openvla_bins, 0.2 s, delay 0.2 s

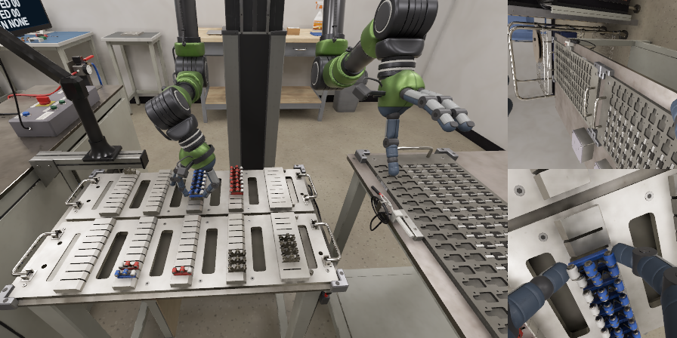R -159 59 672, -16 79 59, -97 -24 5, 59, tips 0 -27 145, 12 24 150, -12 74 147. L 268 -33 395, 5 91 -42, -5 42 91, 126, tips 0 75 145, 12 -74 147, -12 -74 147. Base. Camera 512, 2 -80 -61

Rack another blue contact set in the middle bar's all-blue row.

128 132 131 128 128 128 89 128 128 128 128 128 128 128 128 128 128 128 128 128 128 128 255 128 128 128 128 128 128 128 128 128 128 128 128
